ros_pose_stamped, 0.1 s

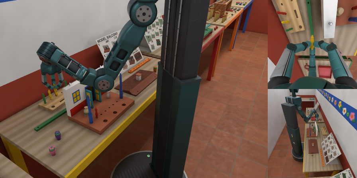R 463 -193 215, 4 -15 -99, 3 99 -15, 8, tips 0 -13 152, 10 6 152, -10 6 152. Base. Camera 424 821 774, -30 -79 -53, -94 35 0
pose: {position: {x: 0.4627, y: -0.1930, z: 0.2154}, orientation: {x: 0.014, y: 0.997, z: -0.075, w: 0.020}}
gripper: {position: 0.0075}
thumb: {thumb_x: 0.0000, thumb_y: -0.0132, thumb_z: 0.1521}
index: {index_x: 0.0102, index_y: 0.0059, index_z: 0.1520}
middle: {middle_x: -0.0097, middle_y: 0.0056, middle_z: 0.1520}
base: {forward: 0.0000, left: 0.0000, turn_left: 0.000}

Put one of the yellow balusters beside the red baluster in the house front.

pose: {position: {x: 0.4537, y: -0.1577, z: 0.2165}, orientation: {x: -0.020, y: 0.996, z: -0.082, w: 0.028}}
gripper: {position: 0.0000}
thumb: {thumb_x: 0.0000, thumb_y: -0.0034, thumb_z: 0.1471}
index: {index_x: -0.0022, index_y: -0.0010, index_z: 0.1443}
middle: {middle_x: 0.0027, middle_y: -0.0018, middle_z: 0.1444}
